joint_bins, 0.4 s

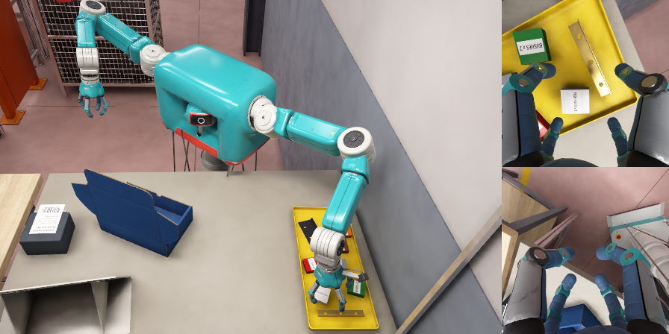R joints 81 106 -68 144 102 -78 -63, 296 -355 166, 13 0 -99, -49 87 -7, 39, tips 0 -26 123, 27 0 123, 0 26 123, -26 0 123. L joints 45 107 -67 87 -87 70 54, 320 711 76, -6 26 -96, 53 83 19, 93, tips 0 53 123, 53 0 123, 0 -53 123, -53 0 123. Torso joints 436. Base. Camera 911 790 1061, -60 -40 -70, -60 79 7

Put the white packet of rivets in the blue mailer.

128 128 128 128 128 128 128 79 128 128 128 128 128 128 128 128 128 128 128 128 117 130 121 135 127 111 136 189 128 128 128 128 128 128 128 128 128 128 128 128 128 128 128 128
